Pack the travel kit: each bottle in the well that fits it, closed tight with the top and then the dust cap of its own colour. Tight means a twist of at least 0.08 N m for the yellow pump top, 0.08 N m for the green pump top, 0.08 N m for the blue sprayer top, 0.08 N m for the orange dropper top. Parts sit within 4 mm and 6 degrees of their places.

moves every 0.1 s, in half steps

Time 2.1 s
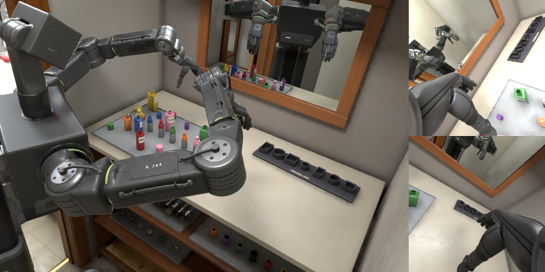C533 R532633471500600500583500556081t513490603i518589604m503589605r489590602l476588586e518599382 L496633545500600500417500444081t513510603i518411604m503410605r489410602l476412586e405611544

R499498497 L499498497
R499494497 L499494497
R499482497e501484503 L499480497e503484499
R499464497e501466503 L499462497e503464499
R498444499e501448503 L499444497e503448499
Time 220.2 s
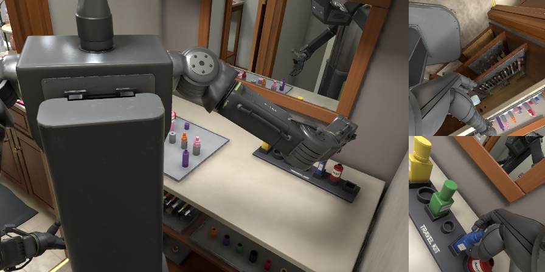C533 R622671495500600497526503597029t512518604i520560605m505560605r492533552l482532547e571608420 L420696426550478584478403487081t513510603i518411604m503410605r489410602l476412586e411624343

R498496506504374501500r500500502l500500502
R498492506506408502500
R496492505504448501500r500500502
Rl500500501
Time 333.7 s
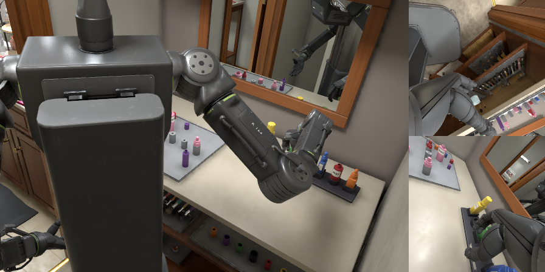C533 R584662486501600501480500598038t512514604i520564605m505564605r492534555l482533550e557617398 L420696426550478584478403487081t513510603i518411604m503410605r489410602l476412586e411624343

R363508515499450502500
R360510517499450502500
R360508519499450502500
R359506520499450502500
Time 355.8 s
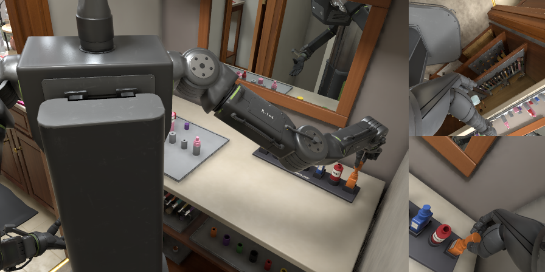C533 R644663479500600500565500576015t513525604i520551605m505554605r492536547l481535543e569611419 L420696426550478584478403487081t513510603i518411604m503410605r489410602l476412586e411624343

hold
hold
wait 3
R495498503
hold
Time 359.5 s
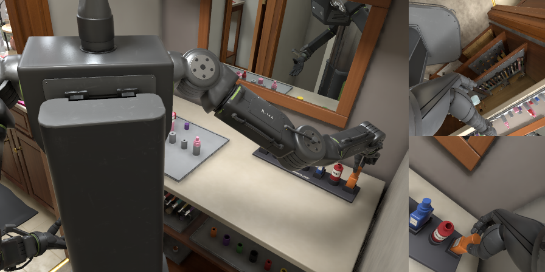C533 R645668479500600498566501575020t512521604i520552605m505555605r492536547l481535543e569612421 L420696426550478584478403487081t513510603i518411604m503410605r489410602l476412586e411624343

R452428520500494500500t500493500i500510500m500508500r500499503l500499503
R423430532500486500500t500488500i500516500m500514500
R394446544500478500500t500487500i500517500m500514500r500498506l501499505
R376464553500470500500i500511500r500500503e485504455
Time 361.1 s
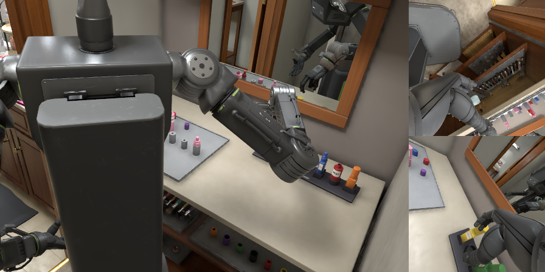C533 R567656514502600499502501600054t512506604i520572605m505572605r492534556l482533550e565616416 L420696426550478584478403487081t513510603i518411604m503410605r489410602l476412586e411624343

R361496567499462502500
R364498566499462502500
R363498561499462502500
R362498559501462503500
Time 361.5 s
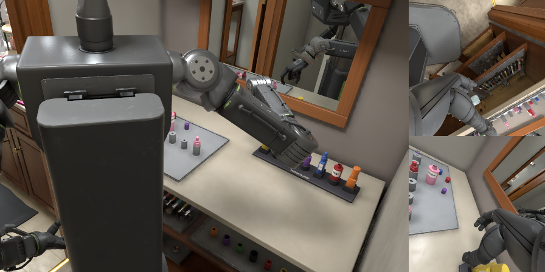C533 R545655525502600499481501598054t512506604i520572605m505572605r492534556l482533550e568615429 L420696426550478584478403487081t513510603i518411604m503410605r489410602l476412586e411624343

R360498558501462503500
R360498558501462503500
R360500558501462503500
R360500556501464503500
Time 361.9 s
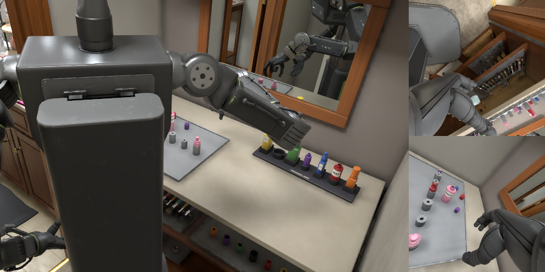C533 R522656534501600499461501592054t512506604i520572605m505572605r492534556l482533550e567614446 L420696426550478584478403487081t513510603i518411604m503410605r489410602l476412586e411624343

R364500560502464501500
R365502562502464501500
R363504561502462501500
R360510558501464503500
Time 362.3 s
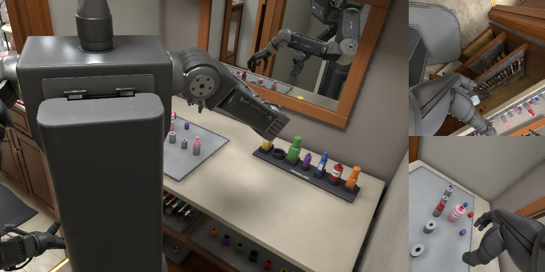C533 R501657544501600499444501583054t512506604i520572605m505572605r492534556l482533550e557619463 L420696426550478584478403488081t513510603i518411604m503410605r489410602l476412586e411624343

R362520557501474503500
R370530553
R398544543
R430552530
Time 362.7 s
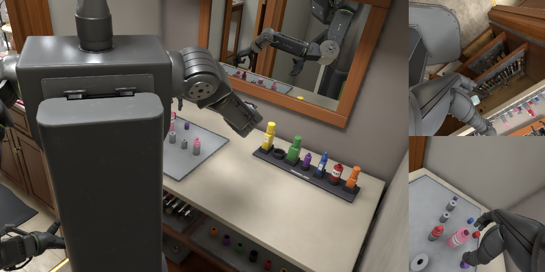C533 R481662552500600499437501577054t512506604i520572605m505572605r492534556l482533550e541626475 L420696426550478584478403488081t513510603i518411604m503410605r489410602l476412586e411624343

R462542515
hold
R496508501
hold
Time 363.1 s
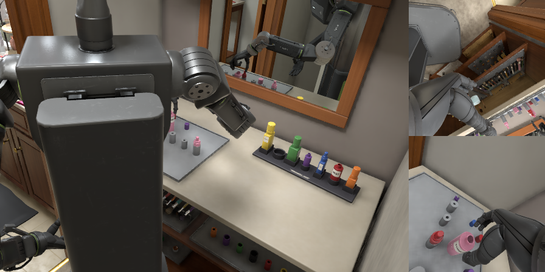C533 R478666554500600500437500577054t512506604i520572605m505572605r492534556l482533550e536628476 L420696426550478584478403488081t513510603i518411604m503410605r489410602l476412586e411624343

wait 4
R501498498
hold
hold
R501508498
R500516500
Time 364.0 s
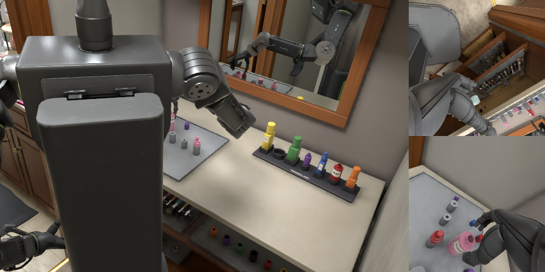C533 R478667554500600500437500577054t512506604i520572605m505572605r492534556l482533550e536628476 L420696426550478584478403487081t513510603i518411604m503410605r489410602l476412586e411624343

R500528500
R500534500
R500538500
R502534501
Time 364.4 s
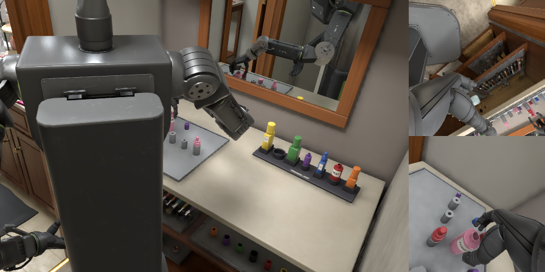C533 R478672554500600500437500577054t512506604i520572605m505572605r492534556l482533550e535629475 L420696426550478584478403488081t513510603i518411604m503410605r489410602l476412586e411624343

R503524499
hold
hold
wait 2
Rt500506500i500494500m500495500
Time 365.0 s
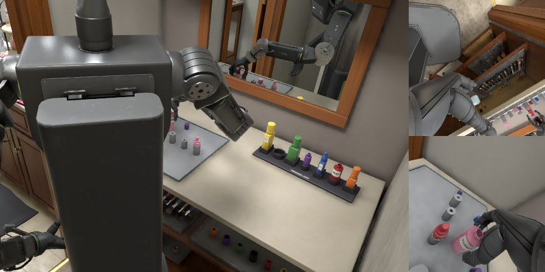C533 R478675554500600500437500577054t512506604i520572605m505572605r492534556l482533550e534630475 L420696426550478584478403487081t513510603i518411604m503410605r489410602l476412586e411624343

hold
Rt500506500i500494500
Rt500504500i500495500m500496500
Rt500504500i500495500m500496500
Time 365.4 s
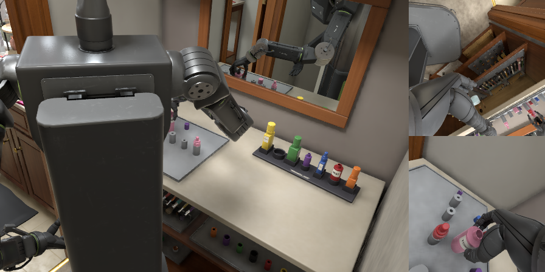C533 R478675554500600500437500577041t512513604i520565605m505567605r492534556l482533550e534630475 L420696426550478584478403487081t513510603i518411604m503410605r489410602l476412586e411624343

Rt500504500i500495500m500496500
Rt500504500i500496500m500496500
Rt500499500i500501500m500496500
R503486499m500496501
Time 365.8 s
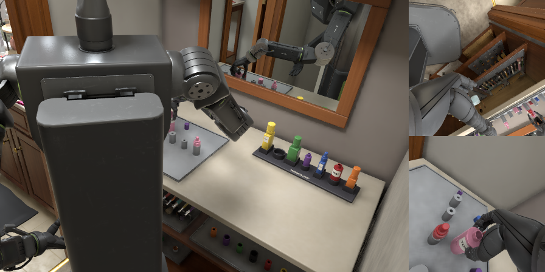C533 R478675554500600500437500577036t512514604i520563605m505562605r492534556l482533550e534630475 L420696426550478584478403487081t513510603i518411604m503410605r489410602l476412586e411624343

R509464497t500501500i499500500m500501500
R535444490500504500500t501506500i499497500m500499500r500500499
R568434477500510500500t501509499i500495500m500498499r500500497l501500498
R601438467500516500500t501509498m500497499
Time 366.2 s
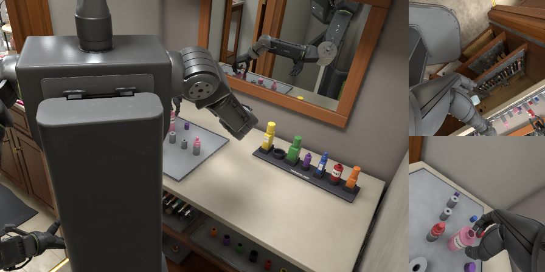C533 R483668553500600500438500579030t513518604i520561605m505560605r492534554l482533550e539627474 L420696426550478584478403488081t513510603i518411604m503410605r489410602l476412586e411624343

R621446461500520500500t500508498i500495499m500496499r500500498l501501498e593466445
R496500499500500500500t499501501i500497500m500497501r500500502l500500502e497502501
Ri500497500m500497501l500500502
Rt500500502i500497501m500497501
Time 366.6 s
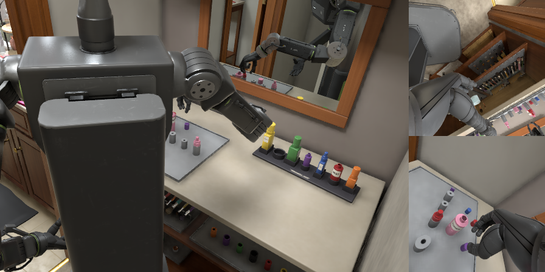C533 R490665551499600500441499581021t513523604i520556605m505556605r492534555l482533550e545626471 L420696425550478584478403487081t513510603i518411604m503410605r489410602l476412586e411624343

Rt500503500i500496500m500495500
Rt500505500i500496500m500495500
Rt500505500i500495500m500495500
Rt500504500i500496500m500495500
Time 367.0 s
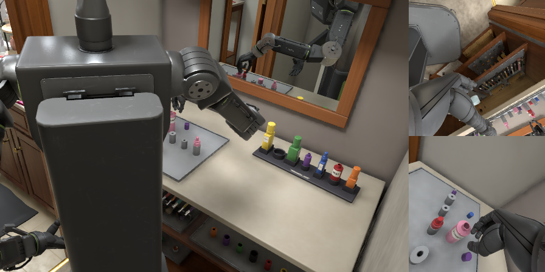C533 R487665552500600500440500580012t513527605i520551605m505551605r492534555l482533550e543626472 L420696426550478584478403488081t513510603i518411604m503410605r489410602l476412586e411624343

Rt500505500i500495500m500495500
Rt500505500i500495500m500495500
Rt500505500i500495500m500495500
Rt500502500i500497500m501500500
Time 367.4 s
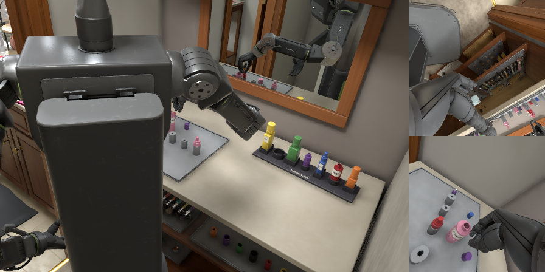C533 R487666552500600500440500580000t513532605i520545606m505544606r492534555l482533550e543626472 L420696426550478584478403488081t513510603i518411604m503410605r489410602l476412586e411624343

R489492501500498500500t500492500i500508500m500509500
R472486502500494500500t500486500i500514501m500515500
R457492503500492500500t500482500i500516500m500518500
R450508505500492500500t500482500i500518500m500518500
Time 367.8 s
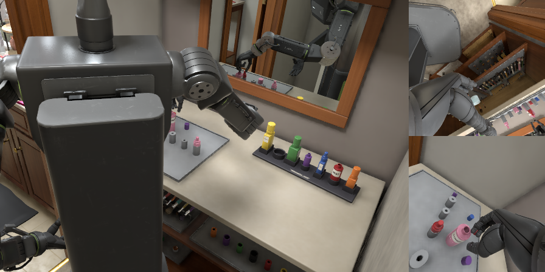C533 R484664552500600500438500579024t513521605i520557606m505558606r492534555l482533550e541627474 L420696426550478584478403487081t513510603i518411604m503410605r489410602l476412586e411624343

R461516504t500485500i500516499m500514500
R476514503
Rm500504500
Ri500501500
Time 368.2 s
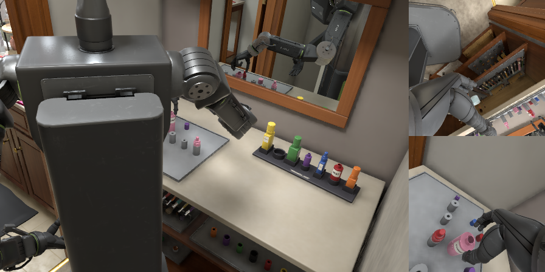C533 R478667553500600500437500577053t513506605i520573605m505572606r492534555l482533550e537628475 L420696426550478584478403488081t513510603i518411604m503410605r489410602l476412586e411624343

hold
hold
R500506500
R502516501
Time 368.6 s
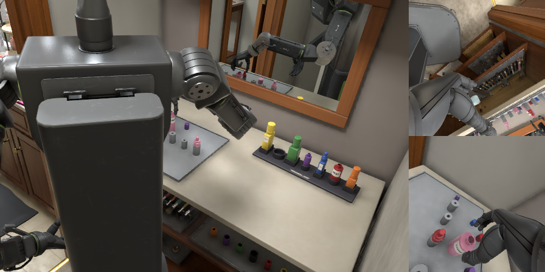C533 R479667553500600500437500577055t513506605i520573605m505573606r492534555l482533550e537628475 L420696426550478584478403487081t513510603i518411604m503410605r489410602l476412586e411624343

R501530503
R502538501
R500538500
R500532500
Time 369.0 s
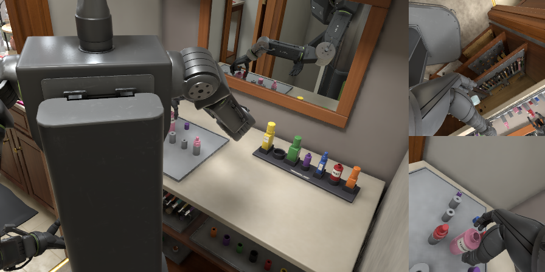C533 R479673553500600500437500577055t513506605i520573605m505573606r492534555l482533550e536629475 L420696426550478584478403488081t513510603i518411604m503410605r489410602l476412586e411624343

R500520500
hold
hold
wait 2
Rt500504500i500495500m500495500
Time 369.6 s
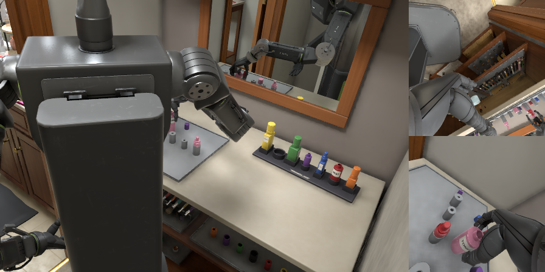C533 R479675554500600500437500577055t513506605i520573605m505573606r492534555l482533550e535630474 L420696426550478584478403488081t513510603i518411604m503410605r489410602l476412586e411624343

hold
Ri500495500m500495500
Rt500503500i500495500m500495500
Rt500504500i500495500m500494500
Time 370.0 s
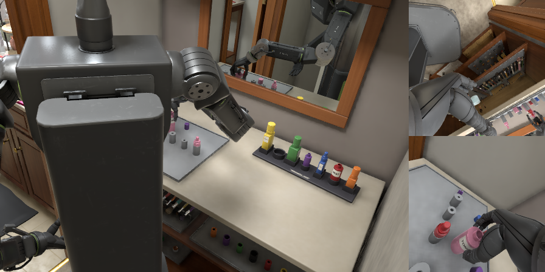C533 R479675554500600500437500577044t513510605i520566605m505566606r492534555l482533550e535630474 L420696426550478584478403487081t513510603i518411604m503410605r489410602l476412586e411624343

Ri500495500m500494500
Rt500504500i500495500m500494500
Rt500505500i500495500m500494500
Rt499500500i500497500m500494500
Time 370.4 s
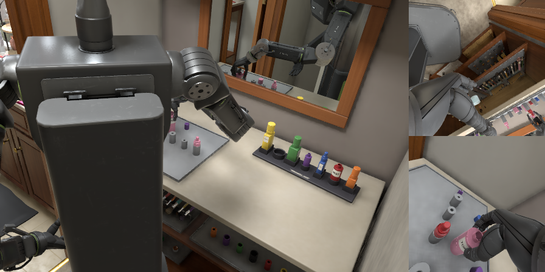C533 R479675554500600500437500577035t513513605i520561606m505560606r492534555l482533550e535630474 L420696426550478584478403488081t513510603i518411604m503410605r489410602l476412586e411624343

Rt500505499m500498499
Rt501511498i499496499m500497498r500500498l500500498
Rt501517497i499495498m500495497
R503486497t501514498r500500497l501500498
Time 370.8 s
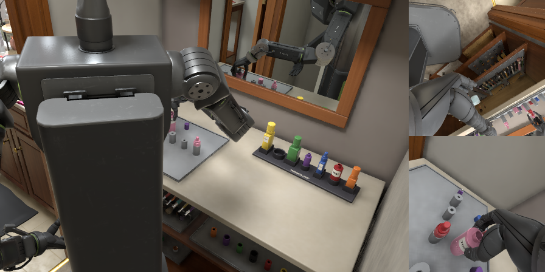C533 R479675554500600500437500577033t513514604i520560605m506559605r492534554l482533549e535630474 L420696426550478584478403488081t513510603i518411604m503410605r489410602l476412586e411624343

R508464494t501515498i499492499m499492498l501500498
R531444487500502500500r500500498
R564434476500508500500r500500498l500500498
R598438468500514500500
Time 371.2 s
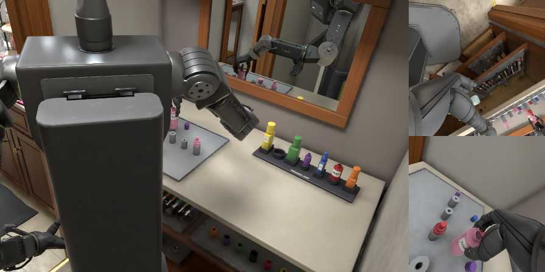C533 R481670553500600500437500578033t513514605i520560606m505559605r492534552l483533547e540627473 L420696426550478584478403488081t513510603i518411604m503410605r489410602l476412586e411624343

R621446463500520500500r500500498l500500498
R632450462499522502500
R632450462500524500500r500500498l500501498
R630450461500526500500
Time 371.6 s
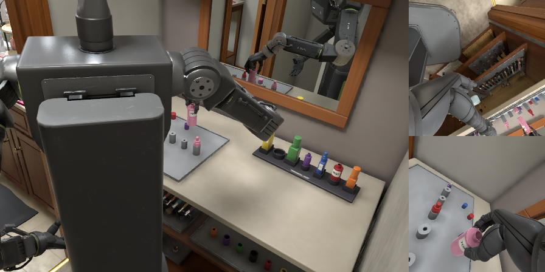C533 R503660546499600501447499585033t513514605i520560606m505559606r492534549l482533544e556620464 L420696426550478584478403487081t513510603i518411604m503410605r489410602l476412586e411624343

R627452463498526499500
R627454463498526499500t500515497r499501499l500501499e572432433
R627454463498524499500e556444428
R628454461498524499500
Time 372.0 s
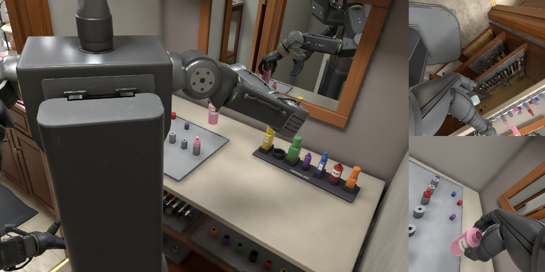C533 R522653541499600501459499591033t513514605i520560606m505559606r492534548l482534543e568609453 L420696426550478583478403487081t513510603i518411604m503410605r489410602l476412586e411624343

R630454461499526497500
R632458460499526497500r500501499
R635460457499526497500
R635460457499526497500
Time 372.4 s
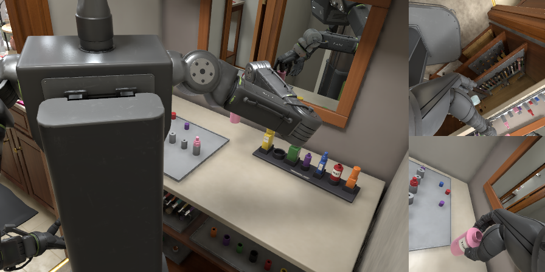C533 R545645534499600501473499596033t512514605i520560606m505559606r491535547l482535543e572607440 L420696426550478584478403487081t513510603i518411604m503410605r489410602l476412586e411624343

R637456459499526497500
R635456459499526497500
R633456458498526499500
R629470457498526499500
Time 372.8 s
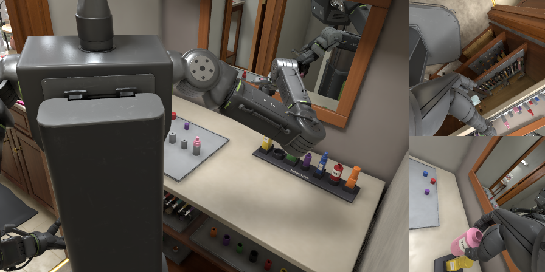C533 R567638527499600501487499599033t512514605i520560606m505559606r491535547l482535543e572609432 L420696426550478584478403487081t513510603i518411604m503410605r489410602l476412586e411624343

R625490458498526499500
R608528465499526497500
R581572471499528497500
R552610481501524498500e482530477
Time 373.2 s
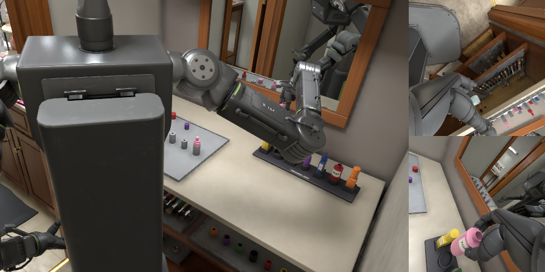C533 R585640521499600501501499600033t512514605i520560606m504559606r491535547l482535543e570611427 L420696426550478584478403487081t513510603i518411604m503410605r489410602l476412586e411624343

R530632486501518498500
R517630493
R509612497
R504582499
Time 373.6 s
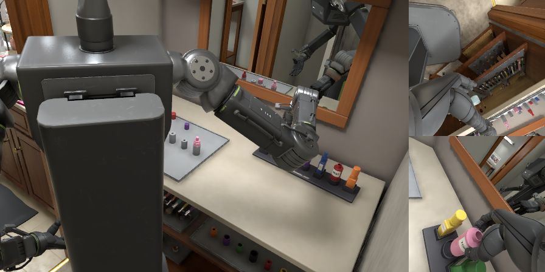C533 R590661520499600501509499600033t512514605i520560606m504559606r491535547l482535543e567616426 L420696426550478584478403487081t513510603i518411604m503410605r489410602l476412586e411624343

R500546500
R498520499
R499506497
hold
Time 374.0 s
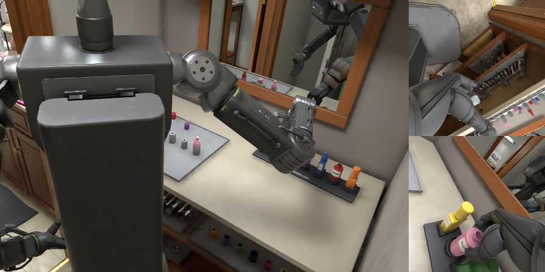C533 R590667520500600501509499600033t512514605i520560606m504559606r491535547l482535543e566618426 L420696426550478584478403487081t513510603i518411604m503410605r489410602l476412586e411624343

hold
R497500503501502503500
R496502505501502504500
hold
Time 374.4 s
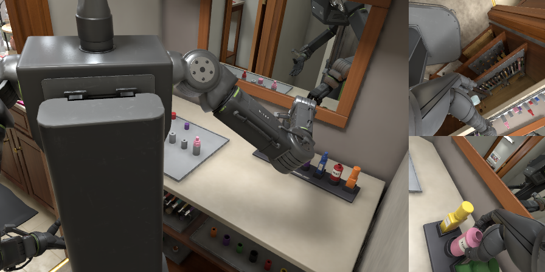C533 R590667520499600501510499600033t512514605i520560606m504559606r491535547l482535543e566618426 L420696426550478584478403487081t513510603i518411604m503410605r489410602l476412586e411624343

R497500503501500503500
hold
hold
hold
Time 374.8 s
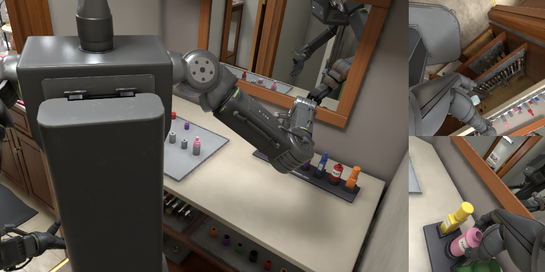C533 R590667520498600502510498600033t512514605i520560606m504559606r491535547l482535543e565619427 L420696426550478584478403487081t513510603i518411604m503410605r489410602l476412586e411624343

Ri499491498m501493498r500501500
hold
R496500501
hold
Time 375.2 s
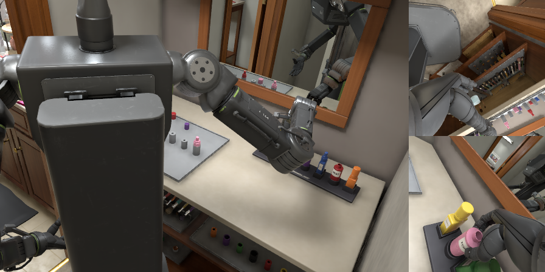C533 R590667521498600502510498599033t512514605i520560606m506559606r492536547l482535543e565619427 L420696426550478584478403487081t513510603i518411604m503410605r489410602l476412586e411624343

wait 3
R496500501
R496502501499500502500
R495504503
R495508503
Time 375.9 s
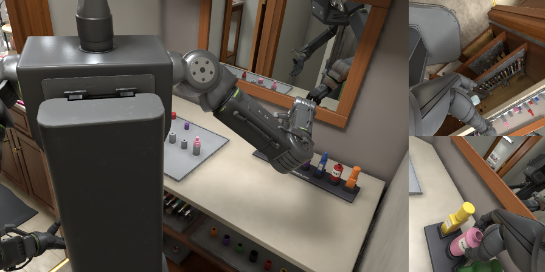C533 R589668521497600502510499599033t512514605i520560606m506559606r492536547l482535543e565619427 L420696426550478584478403487081t513510603i518411604m503410605r489410602l476412586e411624343

R497510503
R497510501
R497510501t502515498
R497510501
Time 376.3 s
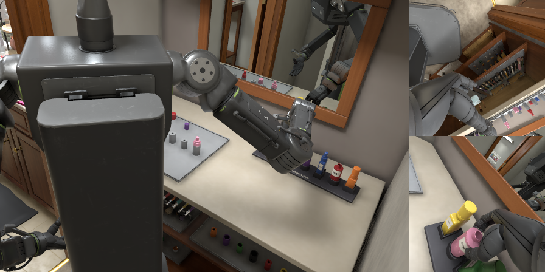C533 R589669521497600502510499600033t512514605i520560606m506559606r492536547l482535543e565619428 L420696426550478584478403487081t513510603i518411604m503410605r489410602l476412586e411624343

R497512501
R497512501
R500512500
R500512500
